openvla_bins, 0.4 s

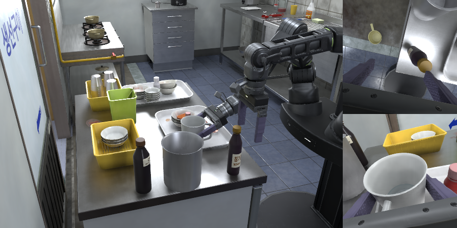R 88 73 1369, -84 53 -9, -35 -43 83, 97. L 267 54 1105, 1 89 46, -27 -44 86, 110. Camera 777, -1 -89 -46

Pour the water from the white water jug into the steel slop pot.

129 122 125 128 128 128 204 128 128 128 128 128 128 255
